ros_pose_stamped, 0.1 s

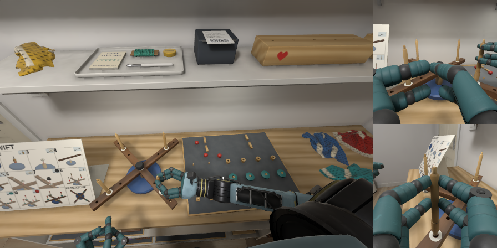R 379 -43 187, 54 84 0, 84 -54 0, 5, tips 19 -11 129, 19 11 130, -19 11 130, -19 -11 130. L 319 134 193, 89 -43 16, -43 -90 0, 0, tips 1 0 133, 19 -13 105, -19 -13 106, -19 13 105. Base. Head -24 46. Camera 124 -33 724, 64 -28 -72, -41 -91 0
right_pose: {position: {x: 0.3785, y: -0.0431, z: 0.1867}, orientation: {x: -0.621, y: -0.341, z: -0.618, w: 0.341}}
right_gripper: {position: 0.0052}
right_thumb: {thumb_x: 0.0186, thumb_y: -0.0106, thumb_z: 0.1294}
right_index: {index_x: 0.0186, index_y: 0.0108, index_z: 0.1301}
right_middle: {middle_x: -0.0186, middle_y: 0.0108, middle_z: 0.1302}
right_ring: {ring_x: -0.0186, ring_y: -0.0106, ring_z: 0.1303}
left_pose: {position: {x: 0.3195, y: 0.1345, z: 0.1926}, orientation: {x: 0.632, y: -0.142, z: 0.743, w: 0.170}}
left_gripper: {position: 0.0000}
left_thumb: {thumb_x: 0.0009, thumb_y: -0.0005, thumb_z: 0.1325}
left_index: {index_x: 0.0186, index_y: -0.0127, index_z: 0.1053}
left_middle: {middle_x: -0.0186, middle_y: -0.0127, middle_z: 0.1060}
left_ring: {ring_x: -0.0186, ring_y: 0.0127, ring_z: 0.1054}
base: {forward: 0.0000, left: 0.0000, turn_left: 0.000}
head: {pan: -0.420, tilt: 0.799}

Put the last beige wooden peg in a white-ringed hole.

right_pose: {position: {x: 0.3779, y: -0.0430, z: 0.1795}, orientation: {x: -0.621, y: -0.341, z: -0.618, w: 0.341}}
right_gripper: {position: 0.0000}
right_thumb: {thumb_x: 0.0186, thumb_y: 0.0058, thumb_z: 0.1207}
right_index: {index_x: 0.0186, index_y: -0.0169, index_z: 0.1134}
right_middle: {middle_x: -0.0186, middle_y: -0.0181, middle_z: 0.1122}
right_ring: {ring_x: -0.0186, ring_y: 0.0180, ring_z: 0.1128}
left_gripper: {position: 0.0004}
left_thumb: {thumb_x: 0.0008, thumb_y: -0.0005, thumb_z: 0.1325}
left_index: {index_x: 0.0186, index_y: -0.0128, index_z: 0.1052}
left_ring: {ring_x: -0.0186, ring_y: 0.0131, ring_z: 0.1056}
